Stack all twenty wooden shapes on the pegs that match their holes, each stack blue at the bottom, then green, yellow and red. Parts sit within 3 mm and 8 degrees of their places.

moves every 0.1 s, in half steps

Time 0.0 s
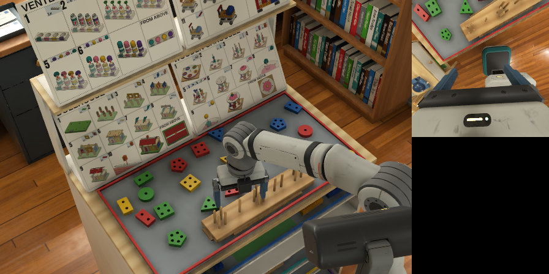C548 R508799462500600500598500521110e574714402

hold
B503500502
B512500508
B522500517
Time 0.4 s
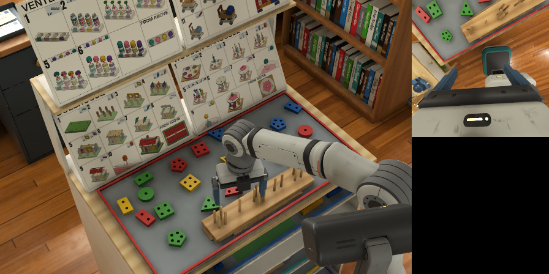C548 R507798464500600500598500522110e574714404

B532501527
B540501535
B545502541
R498502500 B546502543
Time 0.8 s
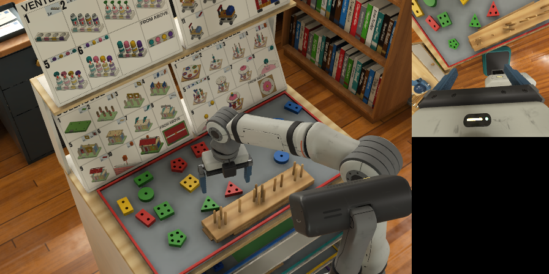C548 R497799476500600500596500528110e568714419

B544502544
B538503540
B529503533
R500498498 B519504520
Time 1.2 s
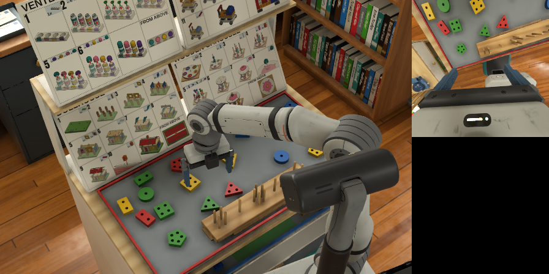C548 R486799482500600500593500537110e562714433

hold
R502498500
hold
hold
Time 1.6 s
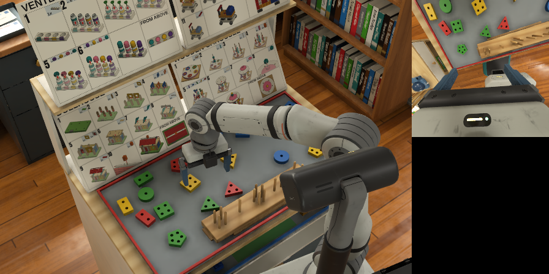C548 R486799483500600500593500538110e561714435

hold
hold
R500500502500500500460 B500500500
R502506514500500500460
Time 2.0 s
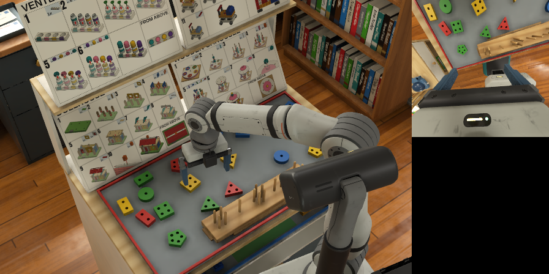C548 R485799483500600500593500538110e561714436

R503514534500500500460
R507528562500496500500
R510538592500492500464
R512546610500486500500
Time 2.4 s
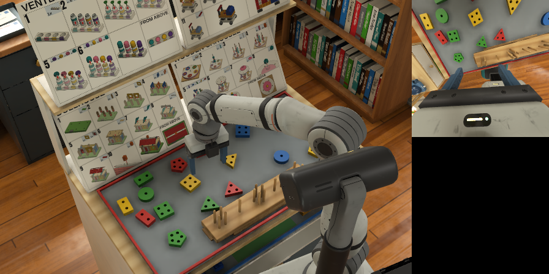C548 R487805499500600499591500542079e556715441

R512550614502482500500
R512552616502480500500
R512552618502480500500
R512552618502478500500
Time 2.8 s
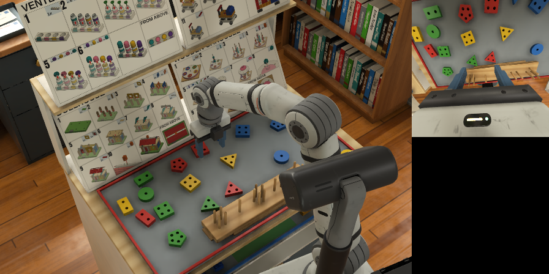C548 R489816523500600499584500555065e546720457

R512550616502478500500
R512550616502478500500
R512552618502478500500
R512552618502478500500
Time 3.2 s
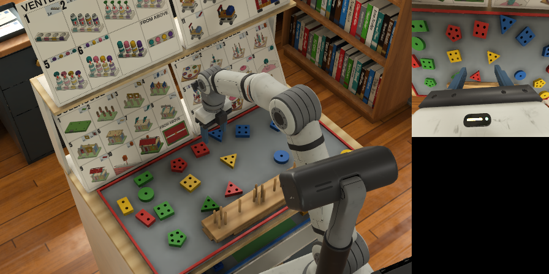C548 R492828548500600499574500568065e539729475

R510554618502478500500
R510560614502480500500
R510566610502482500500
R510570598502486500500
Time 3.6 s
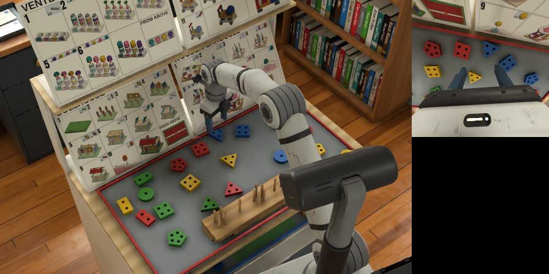C548 R494841572500600499563500577065e535745494

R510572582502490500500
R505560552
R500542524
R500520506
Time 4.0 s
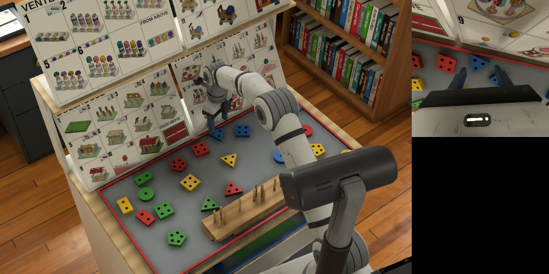C548 R495852582501600500561500579065e533757505

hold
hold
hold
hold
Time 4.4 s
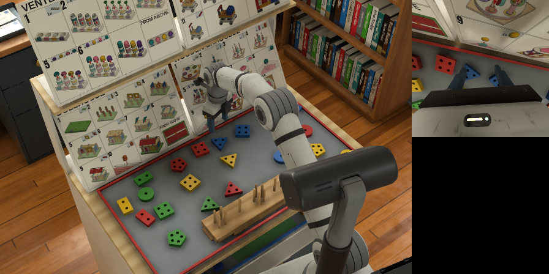C548 R495853582500600500561500579065e533758505

hold
hold
hold
R504498486500508500500
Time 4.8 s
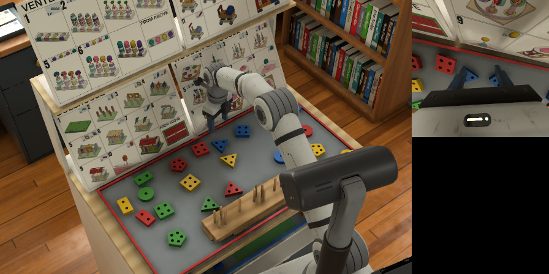C548 R495853581500600500562500579065e533758505

R507496470500516500500
R509496456500526502500
R511500450500532502500
R509504454498526500500
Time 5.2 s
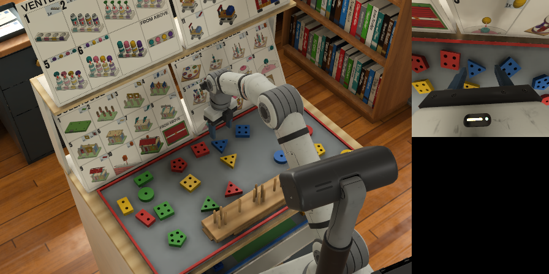C548 R497852572500600500576500565065e535750500

R507508464498516500500
R504508480500508500500
hold
hold
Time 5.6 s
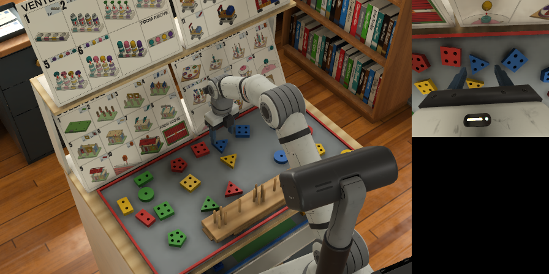C548 R498854569500600500579500561065e535748497

hold
R500526500
R502550498
R500550498
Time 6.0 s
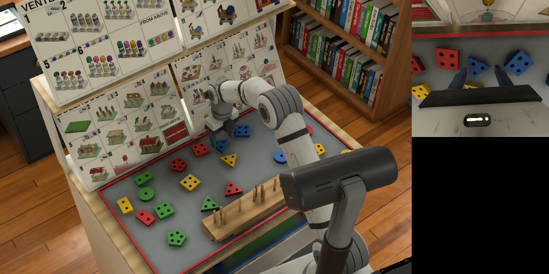C548 R498861568500600500579500561065e534750499

R500530500500500500485
R500514500
R500506500
hold
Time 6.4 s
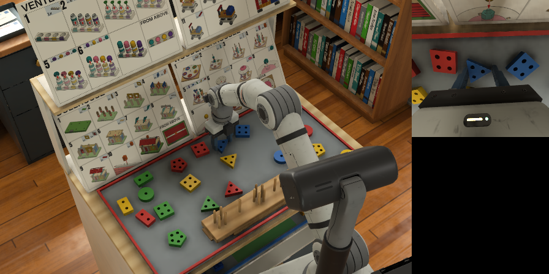C548 R498863569500600500579500561054e534752500

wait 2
R500500500500500500496
R500496500
R500488500
R504466498
R510444492500494500500
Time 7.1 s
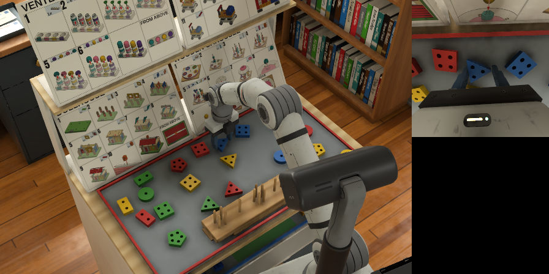C548 R498860569500600500579500561054e534750499

R528422479500476500500
R545410469500458500500
R565422455498440500500
R579442447498430498500
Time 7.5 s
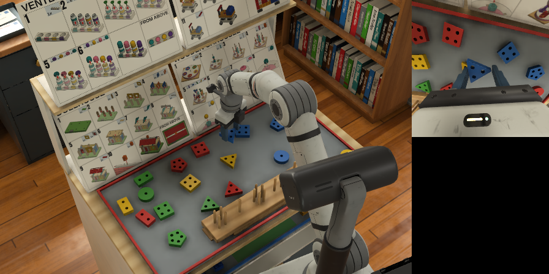C548 R507843562499600500558500581054e542738489

R585464440500424498500
R589478438500424498500
R593490436500424500500
R593498434498424500500
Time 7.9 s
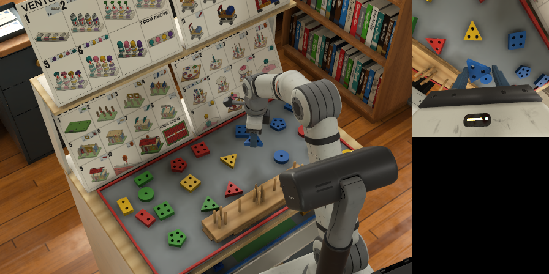C548 R526838549499600500506500600054e553727477

R593500432498422498500
R591502434500424498500
R591506436500438500500
R587510438500454500500
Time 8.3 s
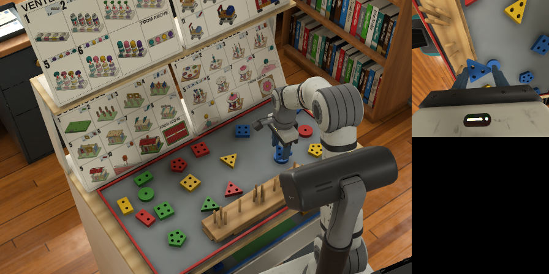C548 R546839535499600500454500589054e562720466

R563512455500472498500
R538512473
R516508490
hold
